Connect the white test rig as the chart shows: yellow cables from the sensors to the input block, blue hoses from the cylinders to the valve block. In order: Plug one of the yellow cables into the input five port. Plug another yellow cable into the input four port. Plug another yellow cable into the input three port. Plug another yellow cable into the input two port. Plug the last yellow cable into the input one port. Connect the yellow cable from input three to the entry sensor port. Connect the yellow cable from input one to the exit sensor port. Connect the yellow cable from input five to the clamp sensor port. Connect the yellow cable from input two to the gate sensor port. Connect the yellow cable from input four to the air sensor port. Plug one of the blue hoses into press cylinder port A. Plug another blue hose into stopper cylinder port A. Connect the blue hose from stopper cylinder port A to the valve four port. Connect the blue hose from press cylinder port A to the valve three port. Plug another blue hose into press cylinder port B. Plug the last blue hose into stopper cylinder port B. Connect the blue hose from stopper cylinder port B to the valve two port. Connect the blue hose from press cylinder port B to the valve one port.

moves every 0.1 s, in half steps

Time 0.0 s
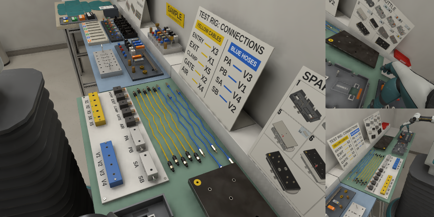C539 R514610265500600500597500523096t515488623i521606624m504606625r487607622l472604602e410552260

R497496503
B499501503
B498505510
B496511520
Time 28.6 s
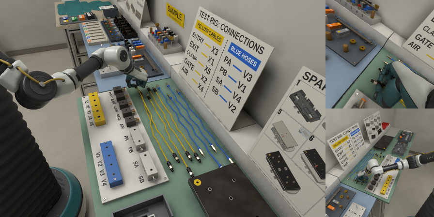C539 R470651472483598510588510547002t518532608i522555607m506543568r490540560l479540554e406599392

hold
Rt501511494i499492497m500500497r500501497l500501498
Rt501510495i499493497m500500497l500501498
Rt499502502i498502503m500500508r500500508l500499506
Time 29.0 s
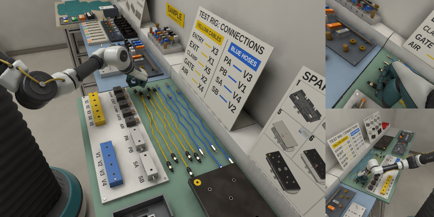C539 R470651472483598510588510547000t518539604i520549605m506543565r490541558l479541552e406599392

R498494499497502500500t500491503i498515502
R498488496493506496500t500491503i498515502m500501507l500499506
R498484493487510494500t500493501m500500502
R497484492487510494500t500498499m500500501
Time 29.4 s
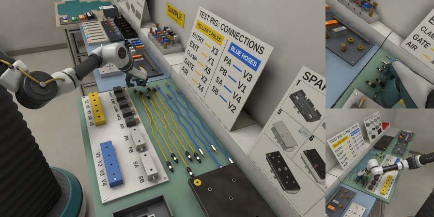C539 R470650471486599505590511543008t518530607i518564608m507543574r490540566l478539559e405600393

R497488495491506495500
hold
hold
hold
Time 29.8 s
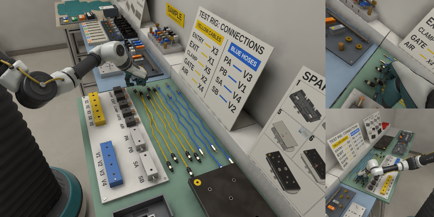C539 R470649470487599503591510541008t518530606i518564608m506543574r490540566l478539560e405600393

R496502505505492504500
R495508506510484506500
R493510505513480509500
R492510506515480508500
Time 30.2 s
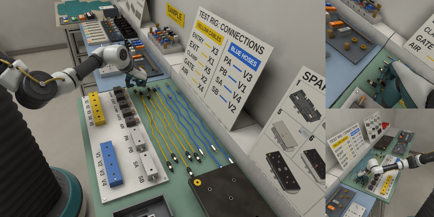C539 R469651471482598508586511550008t518530606i518564608m506543574r490540566l478539560e406599391

R493510505515480508500
R493512505512480508500
R495520503509486505500
R493528505
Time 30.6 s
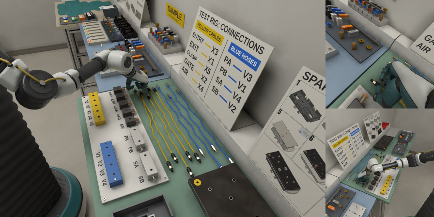C539 R468655472477597513579511560008t518530606i518564608m506543574r490540566l478539560e407597390

R496530502
R499522502500500500500
R502512501
R505504504
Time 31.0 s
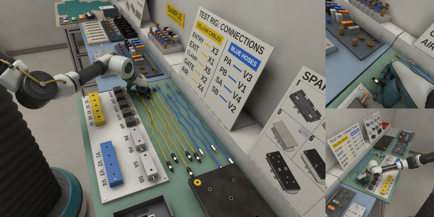C539 R468659473477596513579511561008t518530606i518564608m506543574r490540566l478539560e406599392

R509496505
R512496508
R512496508504500495500
R512496508506500490500
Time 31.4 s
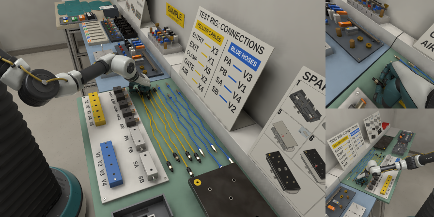C539 R471659474478597514579509561008t518530606i518564608m506543574r490540566l478539560e406599395

R510496506509500487500
R509498505508500488500
R503502503507500492500
R497506500
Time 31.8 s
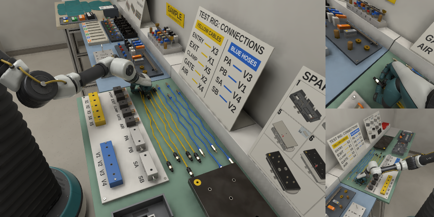C539 R473660475485597519579501561008t518530606i518564608m506543574r490540566l478539560e405600394

R496506499
hold
hold
hold
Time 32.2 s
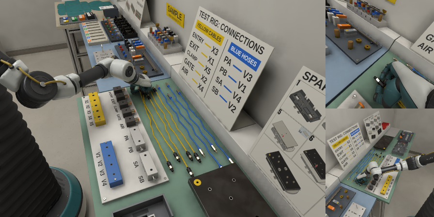C539 R473660475485597519579500561008t518530606i518564608m507543574r490540566l478539560e405600394

Rt500505500i500495500
hold
Ri500495500
Rt500501499i500497498r500500499
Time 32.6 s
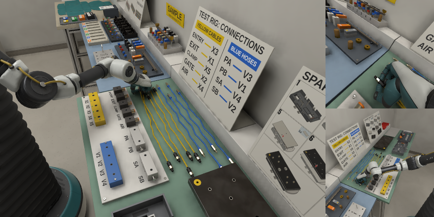C539 R473660475485597519579500561004t518533607i518561608m507543574r490540566l478539560e405600394

Rt501510494i502489493m500500498r500500497l501500498
Rt502518489i504483488m500500497
R497496500t503520488i504482489m500500497r500500497l501500497
R497490500t502519490m500500497r500500497
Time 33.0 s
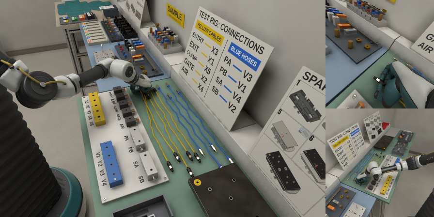C539 R473660475485597519579500561000t518536604i519558606m507543571r490540563l479539557e405600394

R499480502t502514494i503487494m500500497r500500497l501500497
R499470502t502509496i502490496m500500497r500500497
R499464502t502507497i502492497m500500497r500500497l500500498
R497462500m500500497l500500498
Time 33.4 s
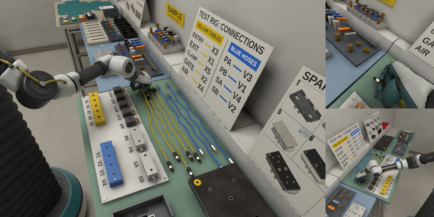C539 R473655475485597519579500561001t517535605i519559608m507544567r491540559l479539554e406599392

R497466500i501491495m500500497r500501497l500500498
R497476500
R497484500t502508496m500501498l500501499
Rr499501499
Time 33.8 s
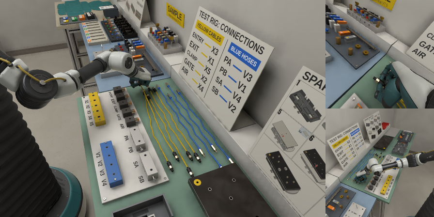C539 R473652475485597519579500561001t517535605i518559607m507544564r491541557l479540552e408597390

hold
Rm500501499r499501499l500501499
hold
R497494500498500499500
R490480496491494489500
R479462490483486477500
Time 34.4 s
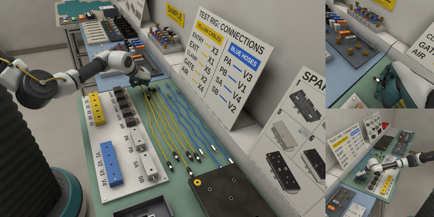C539 R472651475487598517579500562002t517535605i518559607m507545562r490542556l478541551e407597389

R466442481475480465500
R457428473469478457500t502510495i502489494r500501500l500501500
R449420464465480448500t502513494i503487493
R445418457465482443500t502515492i503485491
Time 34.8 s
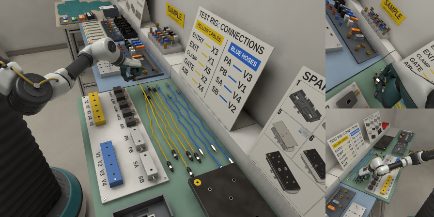C539 R466638469514599498568492573001t517535605i520558607m507545562r490543556l478542551e406595380

R441428446469484441500t503517490i502484489
R439438436470486440500t505518489i500482487
R440456423469488441500t505519489
R440476413468492443500
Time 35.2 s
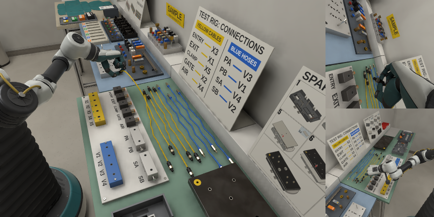C539 R456626457552584482556483581001t517536604i519558607m507545562r490543556l478542551e400595367

R442498402465492446500
R446516394463494449500
R452530391457492452500
R454540391452492455500
